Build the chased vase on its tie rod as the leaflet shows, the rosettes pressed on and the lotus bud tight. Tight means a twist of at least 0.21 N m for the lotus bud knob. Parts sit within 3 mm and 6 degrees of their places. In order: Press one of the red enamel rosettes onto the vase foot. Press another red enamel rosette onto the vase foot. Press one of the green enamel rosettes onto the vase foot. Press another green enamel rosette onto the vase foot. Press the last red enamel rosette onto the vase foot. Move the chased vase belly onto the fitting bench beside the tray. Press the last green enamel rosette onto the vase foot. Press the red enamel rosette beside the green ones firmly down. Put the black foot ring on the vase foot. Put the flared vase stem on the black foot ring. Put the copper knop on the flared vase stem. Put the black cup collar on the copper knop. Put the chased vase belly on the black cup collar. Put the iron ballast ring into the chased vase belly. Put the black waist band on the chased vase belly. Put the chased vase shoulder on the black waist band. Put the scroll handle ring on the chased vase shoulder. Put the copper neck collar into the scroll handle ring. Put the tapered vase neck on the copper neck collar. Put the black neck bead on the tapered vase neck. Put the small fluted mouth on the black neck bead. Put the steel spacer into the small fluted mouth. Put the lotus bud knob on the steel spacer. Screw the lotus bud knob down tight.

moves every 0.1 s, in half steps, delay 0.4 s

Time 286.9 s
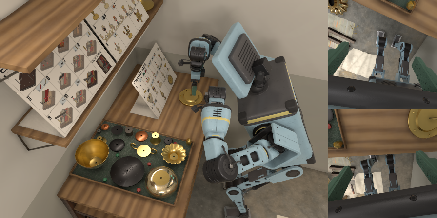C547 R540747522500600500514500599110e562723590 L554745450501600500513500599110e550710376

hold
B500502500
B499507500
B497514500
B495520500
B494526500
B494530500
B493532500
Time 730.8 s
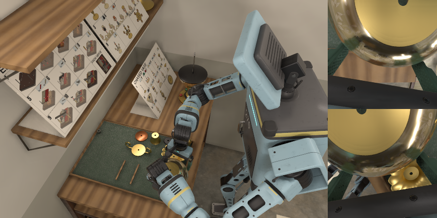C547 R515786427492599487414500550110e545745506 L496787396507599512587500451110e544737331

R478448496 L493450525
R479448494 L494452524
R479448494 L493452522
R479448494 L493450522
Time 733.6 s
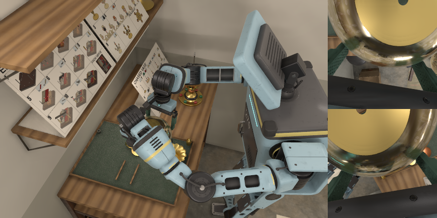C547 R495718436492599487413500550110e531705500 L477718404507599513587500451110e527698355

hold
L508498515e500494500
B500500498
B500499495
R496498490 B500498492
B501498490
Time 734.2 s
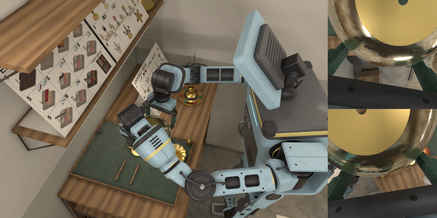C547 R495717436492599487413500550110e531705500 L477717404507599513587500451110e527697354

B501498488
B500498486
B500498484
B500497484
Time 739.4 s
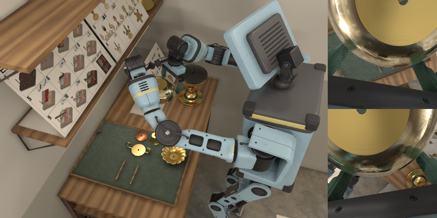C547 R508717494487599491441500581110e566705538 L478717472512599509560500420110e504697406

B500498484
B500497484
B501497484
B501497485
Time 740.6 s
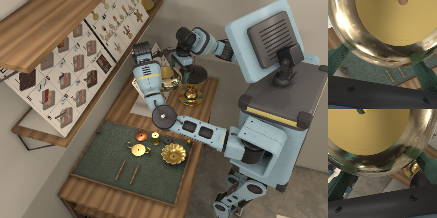C547 R517717512486599493453500588110e582705547 L485717494513599507548500412110e501697426

B500500498
hold
B500500498
B500499496
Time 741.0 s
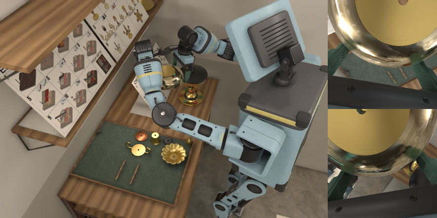C547 R519717514486599493455500589110e584705548 L486717497513599507546500411110e501697428

B500499494
B500498492
B500498490
B501498488
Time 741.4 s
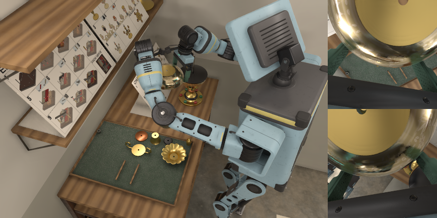C547 R519717514486599493455500590110e585705548 L486717498513599507546500411110e501697429

B501498487
B500498486
B500497485
B501497484
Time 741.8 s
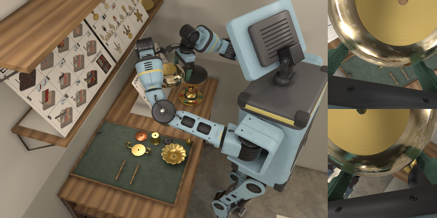C547 R521717518486599494458500591110e588705550 L488717502513599506544500410110e501697433

B501497483
B500497483
B500497483
B501497483
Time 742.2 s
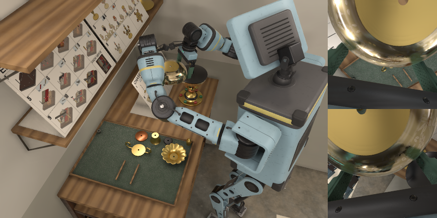C547 R525717523486599494462500592110e593705552 L491717509514599506540500408110e501697439

B501497483
B500497484
B500498485
B501498486
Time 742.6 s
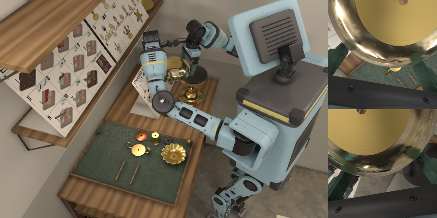C547 R530717529485599495467500594110e600705554 L495717516514599505535500406110e501697446

B501498487
B500498488
B500498490
B500498492
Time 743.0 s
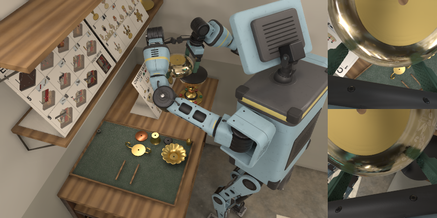C547 R534717534485599496471500596110e605705556 L499717523514599504530500405110e502697453

B500499493
B500500495
hold
B500499499
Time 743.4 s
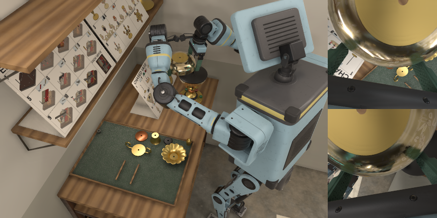C547 R538717537485599496475500597110e609705557 L502717528514599504527500404110e503697457

B500499498
B501499495
B501499493
B500498490
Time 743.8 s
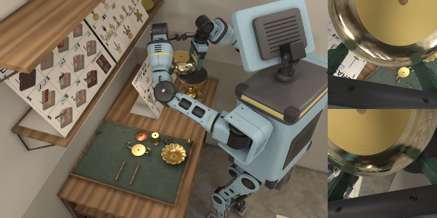C547 R539717538485599497476500597110e610705557 L503717529514599504526500403110e503697458

B500498488
B500498486
B501498485
B501497484
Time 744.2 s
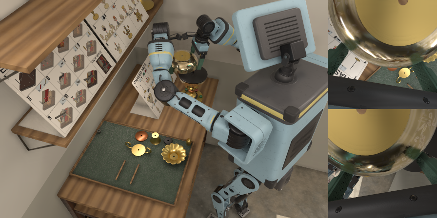C547 R540717540485599497477500597110e611705557 L505717531514599504525500403110e503697460

B501497484
B500497483
B500497483
B500497484
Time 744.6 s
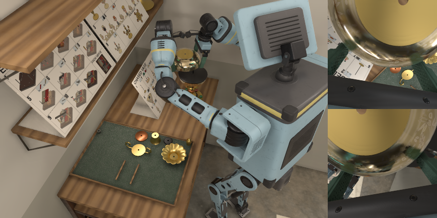C547 R545717543485599497481500598110e617705558 L509717536514599503521500402110e504697465

B501498486
B501498487
B500498489
B500498491
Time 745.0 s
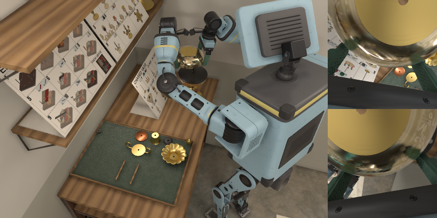C547 R551717548485599498487500599110e624705559 L515717543514599502515500401110e507697474

B500499494
B500499496
hold
B500500496
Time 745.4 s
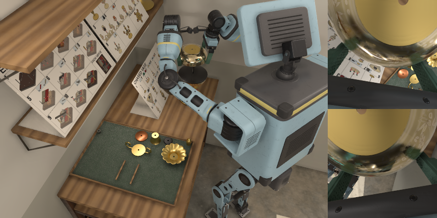C547 R555717552485599499490500600110e629705560 L519717548515599501511500401110e508697478

B501499492
B501498489
B500498489
B500498491
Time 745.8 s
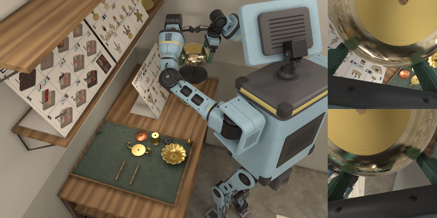C547 R557717553485599499491500600110e630705560 L520717549515599501510500401110e508697479

hold
hold
hold
hold
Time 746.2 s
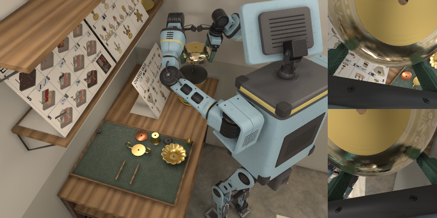C547 R560717555485599499494500600110e634705560 L524717553515599501507500400110e510697484

hold
hold
R490498501 L518498505
R488498505 L518498508
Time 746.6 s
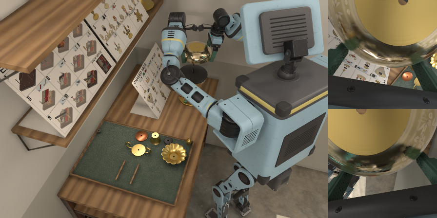C547 R561717555485599500495500600110e634705560 L524717553515599501507500400110e510697484

R488498508 L518500511
R489500512 L519500515
R489500515 L518500521
R490502519 L518502524
R489502521 L518504524
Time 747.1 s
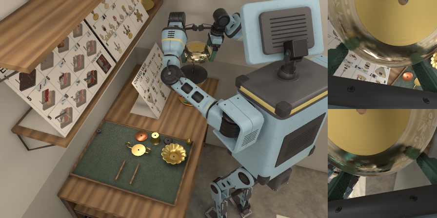C547 R561717556485599499495500600110e634705560 L524717554515599501507500400110e511696485

R487504519 L518504524
R489504518 L518504521
R489506518 L518504521
R489506518 L518506521
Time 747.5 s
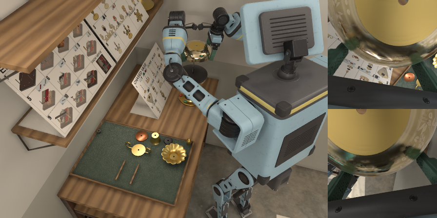C547 R561718560485599499495500600110e635704561 L524718558515599501507500400110e515695488

R489506518 L520506523
R489506518 L520508523
R489508515 L520508520
R488508513 L520508517
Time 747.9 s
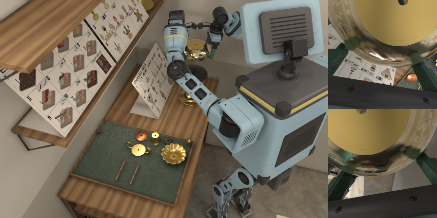C547 R561719565485599499495500600110e636705561 L524720563515599501507500400110e519693490

R489508512 L520508517
R489506509 L520506514
R488504505 L519504510
hold
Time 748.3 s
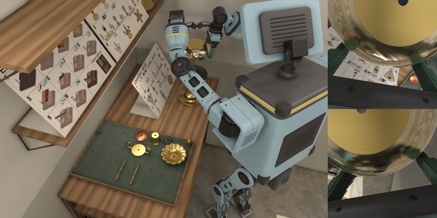C547 R561721568485599499495500600110e636705561 L524722566515599501507500400110e523692493

hold
R487498498
hold
hold
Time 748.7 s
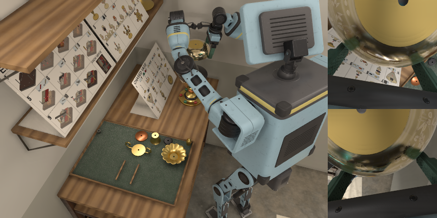C547 R561723571485599499495500600110e637705562 L525724569515599501507500400110e525691495

L521498503
R487498498
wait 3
R487500498 L518498503
L518500503
R487502498 L520502501
R487502498 L520502501
R487504498 L520502504
L520502504
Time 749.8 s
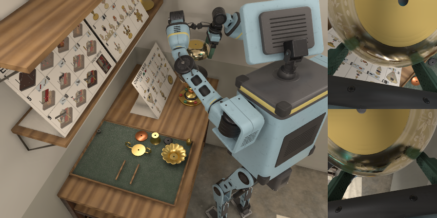C547 R561723571485599500495500600110e637706562 L524724569514599501507500400110e526692495

R487504498
L520500501
R487502498 L520502501
R487502498
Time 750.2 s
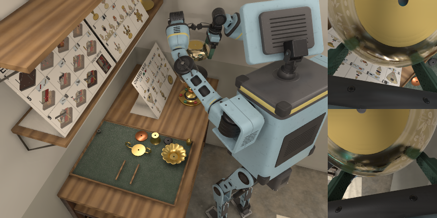C547 R561724571485599500495500600110e637706562 L524725569514599501507500400110e525692495

L518500503
R487500498
L521498503
hold
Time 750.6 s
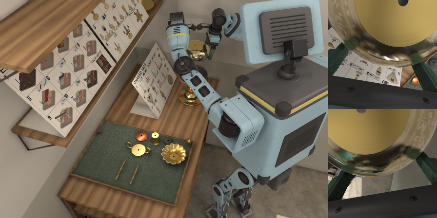C547 R561725571485599499495500600110e637707562 L524726569514599501507500400110e525693494

hold
hold
L520498501
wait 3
R489500499 L520498504
R489502499 L521502503
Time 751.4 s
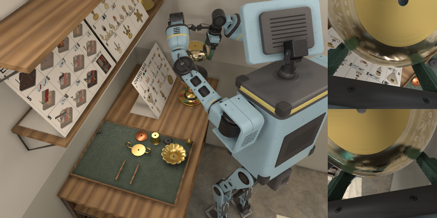C547 R561725571485599499495500600110e637707562 L524726569514599501507500400110e525693494

R487506498 L521504503
R487508498 L520506501
R487508498 L520508501
R487510498 L520510501
R487510498 L518512503
R487512498 L521512503
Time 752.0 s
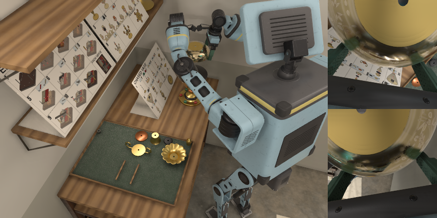C547 R561726571485599499495500600110e637708562 L524727569514599501507500400110e525694494

R487510498 L520510501
R487510498 L520510501
R487508498 L520508501
R487506498 L521508503
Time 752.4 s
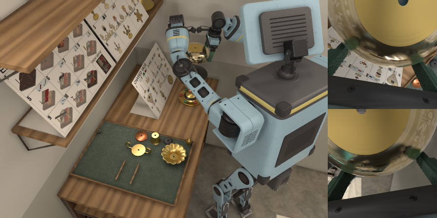C547 R561729571485599500495500600110e638710562 L524730569514599501507500400110e524696494

R487504498 L520504504
R487504498 L520504501
hold
hold
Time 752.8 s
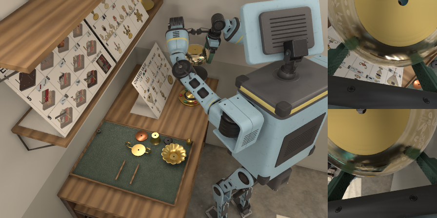C547 R561732571485599499495500600110e638711562 L524732569514599501507500400110e523698494

hold
L521498503
hold
hold
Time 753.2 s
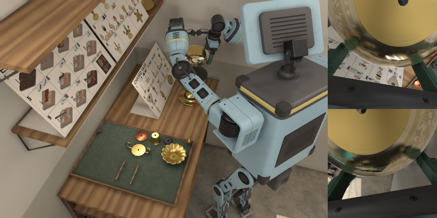C547 R561733571485599499495500600110e639712562 L524734569514599501507500400110e523698494

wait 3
R487498498
R487500498 L520500501
R487502498 L520502501
R487502498 L521502503
R487502498 L521502503
R487502498 L521502503
R487502498 L520502501
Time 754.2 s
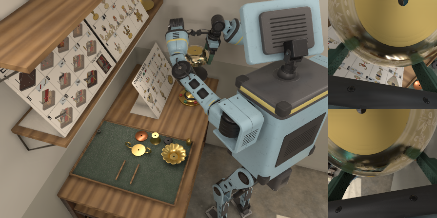C547 R561734571485599499495500600110e639712562 L524734569514599501507500400110e523699493

hold
hold
R487498498 L521498503
hold
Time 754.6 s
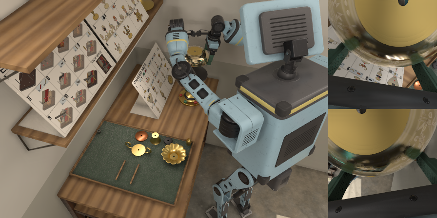C547 R561734571485599499495500600110e639713562 L524735569514599501507500400110e523699493

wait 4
R487498498 L521498503
L521500503
R487500498
R487500498 L520500501
R487500498 L520500501
hold
R487498498 L521498503
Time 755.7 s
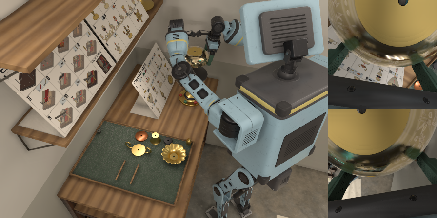C547 R561735571485599499495500600110e639713562 L524736569514599501507500400110e523699493

L521498503
hold
hold
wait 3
R487498498
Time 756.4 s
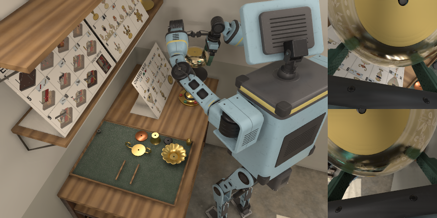C547 R561736571485599499495500600110e639713562 L524736569514599501507500400110e523700493

L520500501
R487500498
R487502498 L521500503
L521500503
R487500498 L521502503
R487500498
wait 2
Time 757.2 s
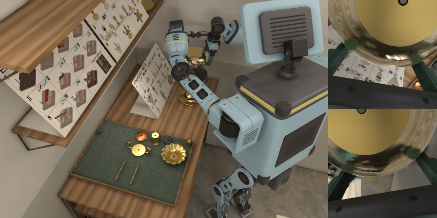C547 R561736571485599499495500600110e639714562 L524737569514599501507500400110e522700493

L520498501
hold
hold
L521498503
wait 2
R487498498
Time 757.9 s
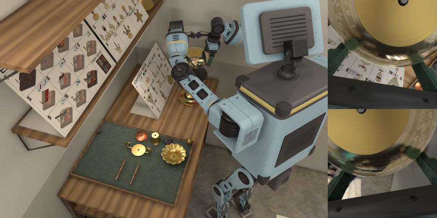C547 R561737571485599499495500600110e639714562 L524737569514599501507500400110e522701493

R487500498 L521500503
R487504498 L521502503
R489506496 L521504503
R489506496 L520506501
R487506498 L520508501
R487508498 L520508501
R487508498 L521510503
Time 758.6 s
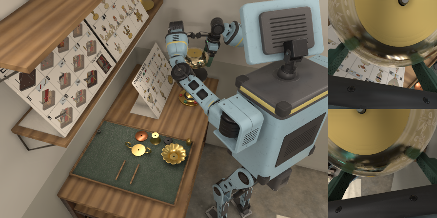C547 R561738571485599499495500600110e639715562 L524738569514599501507500400110e522701493

R487508498 L521510503
R487508498 L521510503
R487508498 L520508501
R486508496 L520508501
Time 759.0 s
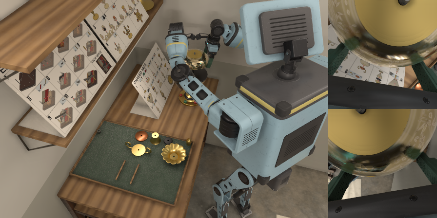C547 R561740571485599499495500600110e640716561 L524741569514599501507500400110e522703493

R487508498 L520510501
R487508498 L521510503
R487508498 L521510503
R487508498 L521510503
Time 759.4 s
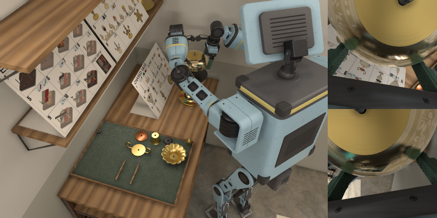C547 R561743571485599499495500600110e640717561 L524743569514599501507500400110e522704493

R487508498 L520510501
R486508496 L520508501
R486508496 L520508501
R487508498 L521510503
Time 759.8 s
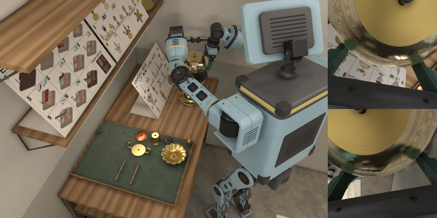C547 R561745571485599499495500600110e641719561 L524746569514599501507500400110e522706492

R487508498 L521510503
R487508498 L520510501
R486508496 L520510501
R486508496 L521508503
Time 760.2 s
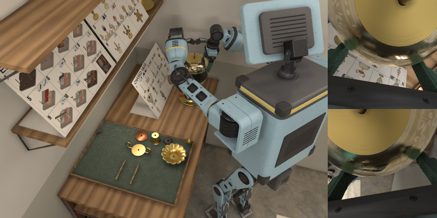C547 R561748571485599500495500600110e641720561 L524748569514599501507500400110e521707492

R487508498 L521508503
R487508498 L521508503
R487508498 L521510503
R486508496 L520510501
